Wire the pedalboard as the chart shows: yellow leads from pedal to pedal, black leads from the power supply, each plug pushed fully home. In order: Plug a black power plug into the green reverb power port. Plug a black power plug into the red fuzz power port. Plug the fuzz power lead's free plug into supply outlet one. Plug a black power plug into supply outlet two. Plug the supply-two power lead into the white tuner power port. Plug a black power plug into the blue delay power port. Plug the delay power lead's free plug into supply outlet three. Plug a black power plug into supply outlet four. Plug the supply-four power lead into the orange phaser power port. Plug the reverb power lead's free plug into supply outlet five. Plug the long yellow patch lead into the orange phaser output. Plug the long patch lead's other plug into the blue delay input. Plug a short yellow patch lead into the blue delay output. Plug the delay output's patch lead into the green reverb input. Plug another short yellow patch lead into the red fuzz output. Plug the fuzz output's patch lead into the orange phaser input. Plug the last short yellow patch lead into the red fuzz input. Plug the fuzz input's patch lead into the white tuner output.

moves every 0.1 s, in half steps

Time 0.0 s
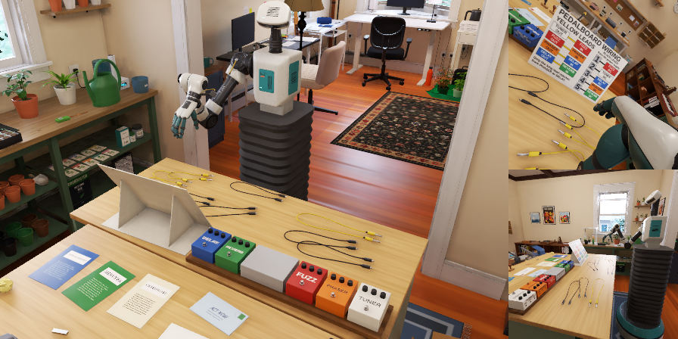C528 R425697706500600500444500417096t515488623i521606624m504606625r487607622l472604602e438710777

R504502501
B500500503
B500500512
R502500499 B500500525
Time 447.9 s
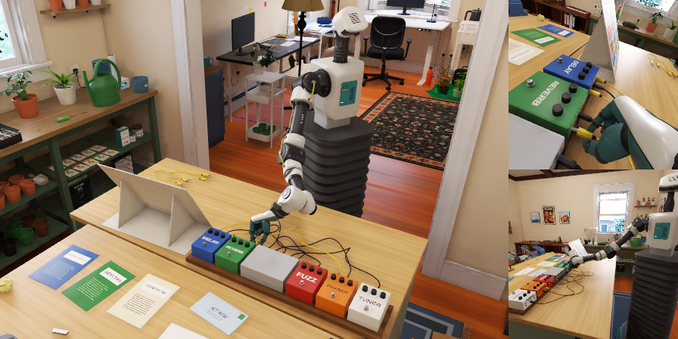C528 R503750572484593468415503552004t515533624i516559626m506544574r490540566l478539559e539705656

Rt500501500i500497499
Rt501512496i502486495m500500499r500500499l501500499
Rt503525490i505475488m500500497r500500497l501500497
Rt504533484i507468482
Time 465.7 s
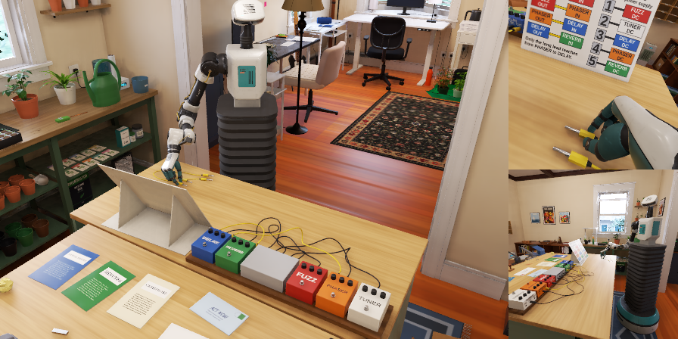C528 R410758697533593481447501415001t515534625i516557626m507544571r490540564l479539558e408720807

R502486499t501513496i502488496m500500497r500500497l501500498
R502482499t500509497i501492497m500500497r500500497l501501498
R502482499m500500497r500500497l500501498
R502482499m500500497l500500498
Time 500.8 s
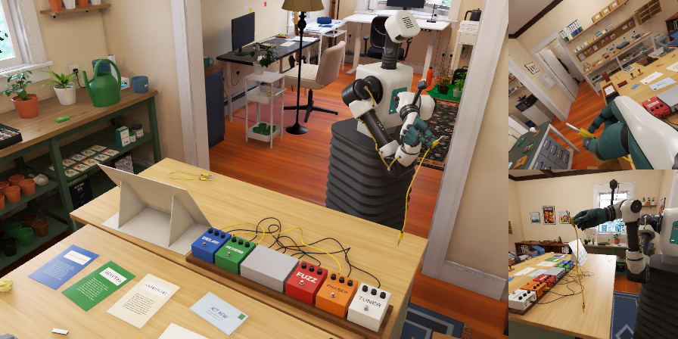C528 R640646566553536423418500443001t516534625i516557625m507544564r490542557l479541552e646706641

hold
hold
hold
hold
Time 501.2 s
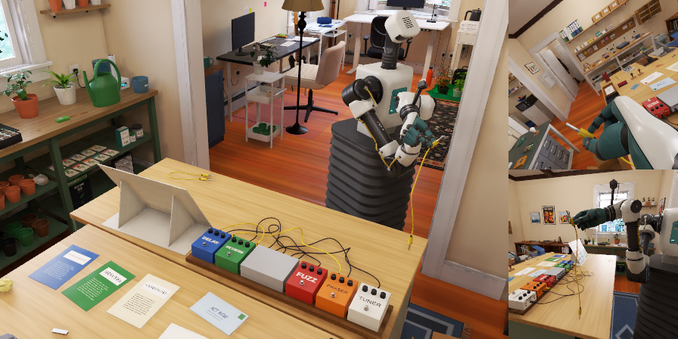C528 R640646566553536423418500443001t516534625i516557625m507544564r490542557l479541552e646706641

hold
hold
hold
hold
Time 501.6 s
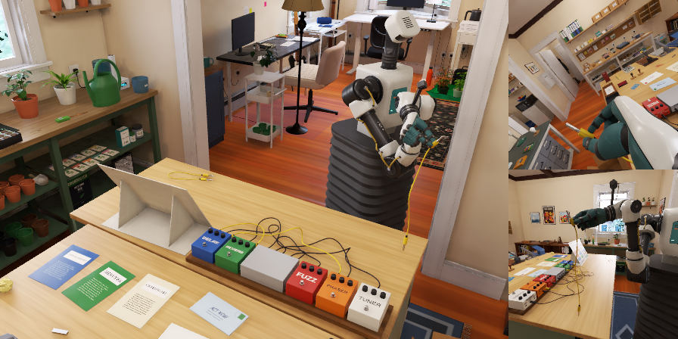C528 R640646566553536423418500443001t516534625i516557625m507544564r490542557l479541552e646706641

hold
hold
hold
hold
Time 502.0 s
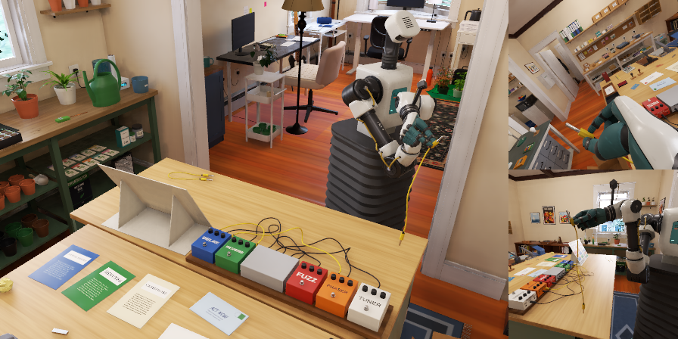C528 R640646566553536423418500443001t516534625i516557625m507544564r490542557l479541552e646706641

hold
hold
hold
hold
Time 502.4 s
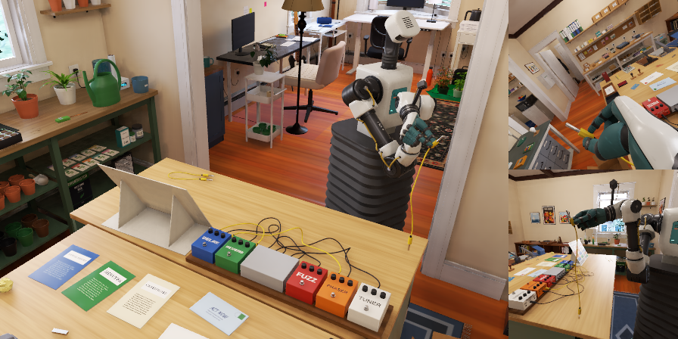C528 R640646566553536423418500443001t516534625i516557625m507544564r490542557l479541552e646706641

hold
hold
hold
hold
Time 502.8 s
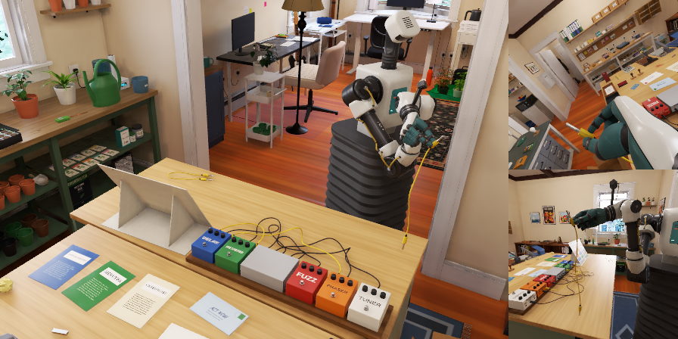C528 R640646566553536423418500443001t516535625i516557625m507544564r490542557l479541552e646706641

hold
hold
hold
hold
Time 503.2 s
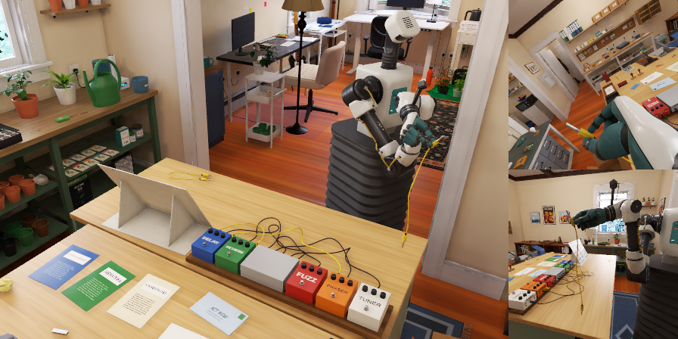C528 R640646566553536423418500443001t516535625i516557625m507544564r490542557l479541552e646706641

Rt500509497i501492498
hold
hold
hold
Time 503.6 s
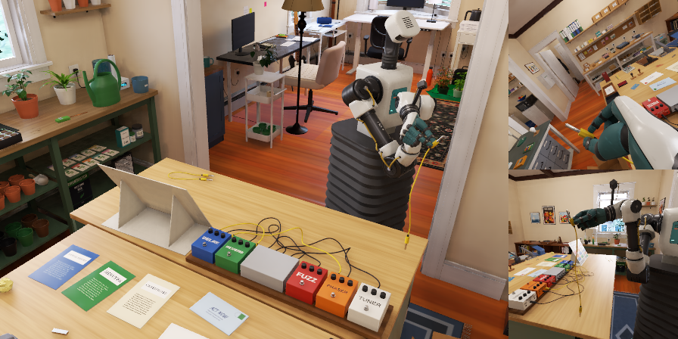C528 R640646566553536423418500443001t515535625i516558626m507544564r490542557l479541552e646706641

hold
hold
hold
hold
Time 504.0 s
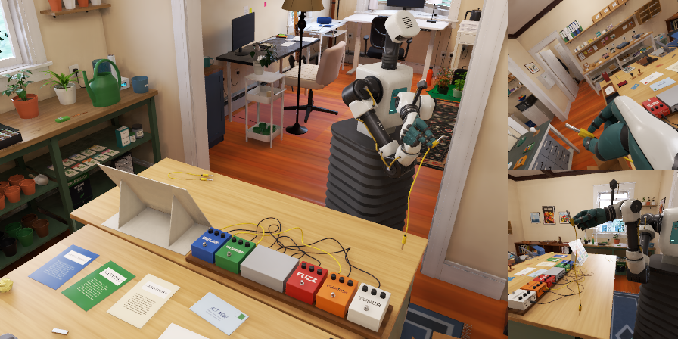C528 R640646566553536423418500443001t515535625i516558626m507544564r490542557l479541552e646706641

hold
hold
hold
hold
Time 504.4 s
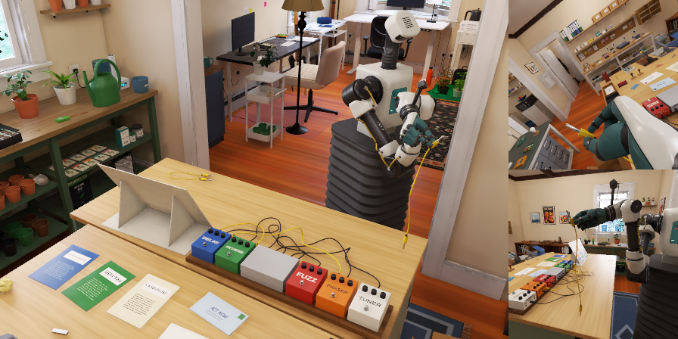C528 R640646566553536423418500443001t515535625i516558626m507544564r490542557l479541552e646706641

hold
hold
hold
hold
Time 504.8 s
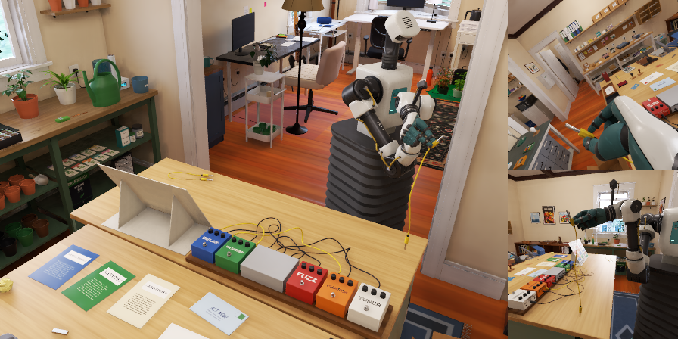C528 R640646566553536423418500443001t515535625i516558626m507544564r490542557l479541552e646706641

hold
R499506504
R493514504500502500500
R482526505
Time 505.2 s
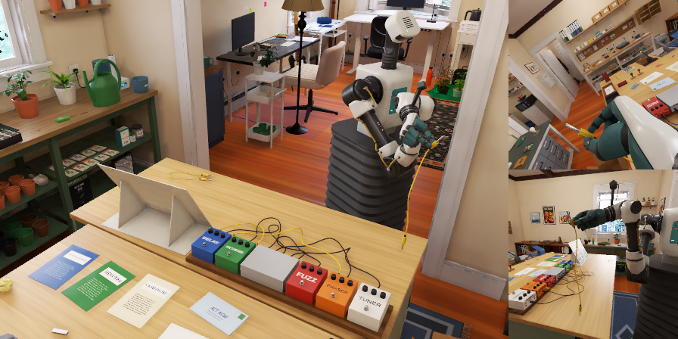C528 R640646566553536423418500443001t515535625i516558626m507544564r490542557l479541552e645707642

R472532504500504500500
R457532504500508500500
R445530502501514498500
R437526502501516498500
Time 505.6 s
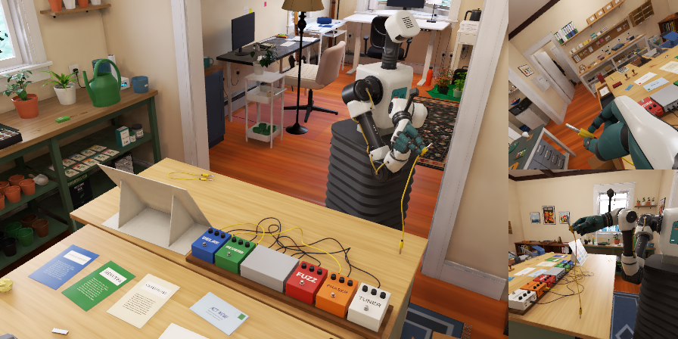C528 R632653566549536421415500448001t515535625i516558626m507544564r490542557l479541552e633713642

R433524501502518499500
R433524501502518501500
R433528501504520501500
R434532503504520501500
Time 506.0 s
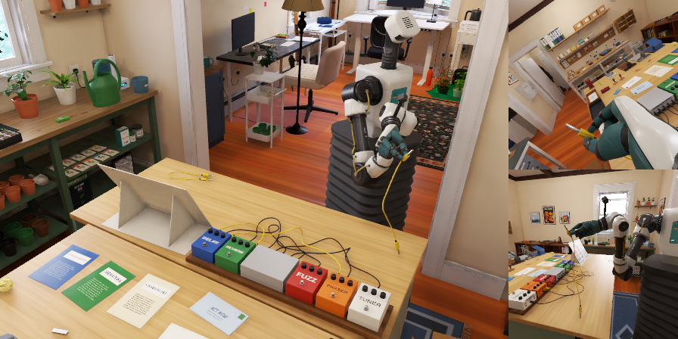C528 R618658565539537416409501458001t515535625i516558626m507544564r490542557l479541552e612717640

R436534504504520501500
R439536502504520499500
R441538501504522499500
R444540500506522500500
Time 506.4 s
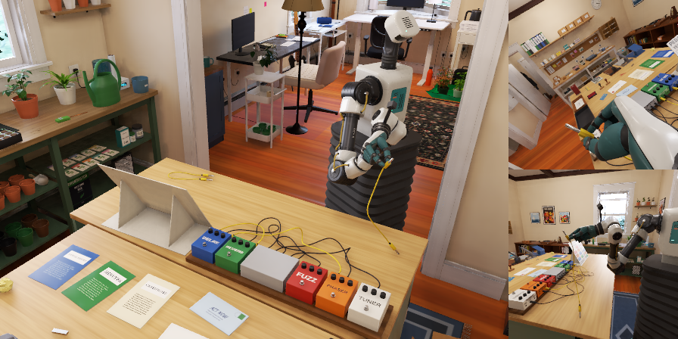C528 R605664565527539412404503472001t515535625i516558626m507544564r490542557l479541552e589716643

R448544501508522500500
R450548500508522500500
R454552501510520501500
R454554499510520501500
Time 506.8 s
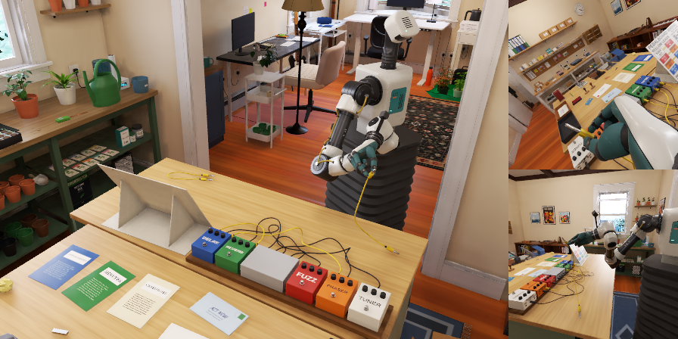C528 R593674564514544411401504486001t515535625i516558626m507544564r490542557l479541552e572712647

R454554499511520499500
R456556499511520499500t502508498
R458556500513520500500i502490497
R463560499515520500500i502491497
